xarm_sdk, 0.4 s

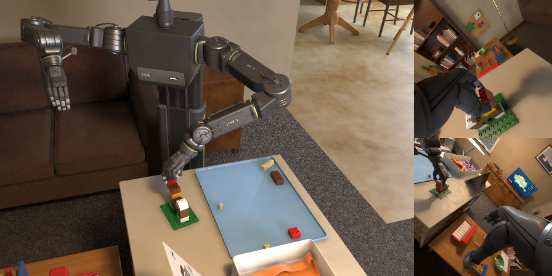R 441 -225 357, 0 0 -100, 79 61 0, 81, tips 13 -10 103, 18 89 104, 3 90 105, -11 90 102, -24 88 86. L 462 158 118, 1 -3 -100, -69 73 -3, 16, tips 13 -23 103, 12 -66 106, 5 -37 55, -8 -34 49, -17 -32 45. Base. Camera 1500 554 1054, -80 -21 -57, -26 96 1
right.set_servo_cartesian([440.9, -225.5, 357.2, -180.0, -0.1, 127.5])
right.set_gripper_position(850)
right.move_thumb(12.5, -10.3, 103.3)
right.move_index(17.7, 89.0, 104.3)
right.move_middle(3.3, 89.5, 105.3)
right.move_ring(-10.5, 89.9, 102.2)
right.move_little(-23.7, 87.9, 85.7)
left.set_servo_cartesian([462.4, 158.1, 117.5, -178.5, -0.9, -136.6])
left.set_gripper_position(169)
left.move_thumb(12.6, -22.5, 103.0)
left.move_index(12.4, -65.6, 106.2)
left.move_middle(5.3, -36.7, 54.5)
left.move_ring(-8.1, -33.6, 49.1)
left.move_little(-17.4, -31.9, 45.3)
base.move(0.0, 0.0, 0.0)

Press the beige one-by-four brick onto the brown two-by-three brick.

right.set_servo_cartesian([440.6, -225.5, 357.3, -180.0, 0.0, 127.5])
right.move_index(17.8, 89.0, 104.3)
right.move_ring(-10.6, 89.9, 102.2)
left.set_servo_cartesian([444.0, 199.9, 166.7, -178.6, 0.4, -135.0])
left.set_gripper_position(415)
left.move_thumb(13.1, -2.6, 104.2)
left.move_index(12.8, -78.7, 105.3)
left.move_middle(5.3, -36.7, 59.7)
left.move_ring(-8.1, -33.6, 52.1)
left.move_little(-17.5, -32.8, 48.5)
base.move(0.1, 0.0, 0.0)
